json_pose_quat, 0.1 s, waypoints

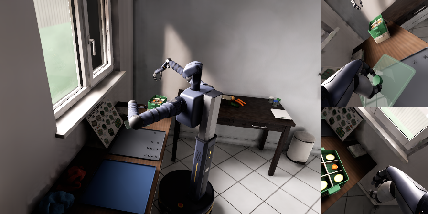R 706 -284 290, 0 0 -100, 61 79 0, 14, tips 15 32 125, 21 61 125, 4 61 126, -12 62 122, -28 63 109. L 403 284 150, -1 0 -100, -68 74 1, 14, tips 19 -27 124, 15 -67 125, 7 -45 63, -10 -43 56, -22 -42 51. Base. Camera -829 1375 1119, 59 -67 -45, -73 -68 5
{"right": {"position": [0.706, -0.284, 0.290], "rotation": [0.001, 0.325, 0.946, 0.001], "gripper": 0.014, "thumb": [0.015, 0.032, 0.125], "index": [0.021, 0.061, 0.125], "middle": [0.004, 0.061, 0.126], "ring": [-0.012, 0.062, 0.122], "little": [-0.028, 0.063, 0.109]}, "left": {"position": [0.403, 0.284, 0.150], "rotation": [0.004, 0.362, -0.932, -0.003], "gripper": 0.014, "thumb": [0.019, -0.027, 0.124], "index": [0.015, -0.067, 0.125], "middle": [0.007, -0.045, 0.063], "ring": [-0.010, -0.043, 0.056], "little": [-0.022, -0.042, 0.051]}, "base": [0.000, 0.000, 0.000]}

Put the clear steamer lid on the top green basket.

{"right": {"position": [0.706, -0.285, 0.290], "rotation": [0.001, 0.329, 0.944, 0.001], "gripper": 0.013, "thumb": [0.015, 0.033, 0.124], "index": [0.021, 0.061, 0.126], "ring": [-0.012, 0.061, 0.122]}, "left": {"position": [0.432, 0.216, 0.177], "rotation": [0.002, 0.462, -0.887, -0.001], "gripper": 0.000, "thumb": [0.018, -0.045, 0.118], "index": [0.018, -0.049, 0.120], "middle": [0.007, -0.044, 0.063], "ring": [-0.010, -0.042, 0.056], "little": [-0.021, -0.041, 0.052]}}
